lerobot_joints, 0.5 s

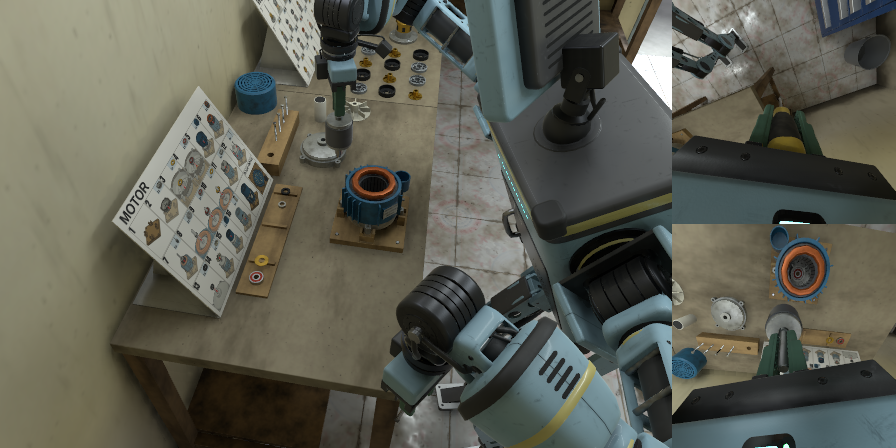R joints 145 50 -92 105 115 -105 53, 445 -253 295, 0 0 -100, -9 100 0, 11. L joints 155 69 -106 117 113 -103 -2, 394 350 256, 0 0 -100, 77 64 0, 29. Torso joints 423. Base. Camera 531 641 927, -6 -67 -74, -100 9 1
{"right_j1.pos": 144.6, "right_j2.pos": 49.9, "right_j3.pos": -92.0, "right_j4.pos": 104.8, "right_j5.pos": 114.5, "right_j6.pos": -104.9, "right_j7.pos": 52.8, "right_grip.pos": 10, "left_j1.pos": 155.4, "left_j2.pos": 69.2, "left_j3.pos": -106.4, "left_j4.pos": 116.7, "left_j5.pos": 112.6, "left_j6.pos": -103.2, "left_j7.pos": -1.8, "left_grip.pos": 26, "t1.pos": 423.0, "forward.pos": 0.0, "left.pos": 0.0, "turn_left.pos": 0.0}

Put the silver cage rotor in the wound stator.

{"right_j1.pos": 145.5, "right_j2.pos": 46.9, "right_j3.pos": -90.5, "right_j4.pos": 115.6, "right_j5.pos": 119.0, "right_j6.pos": -100.2, "right_j7.pos": 66.2, "right_grip.pos": 0, "left_j1.pos": 155.4, "left_j2.pos": 69.3, "left_j3.pos": -106.4, "left_j4.pos": 116.9, "left_j5.pos": 112.5, "left_j6.pos": -103.1, "left_j7.pos": -1.8, "left_grip.pos": 0, "t1.pos": 423.8, "forward.pos": 0.0, "left.pos": 0.0, "turn_left.pos": 0.0}
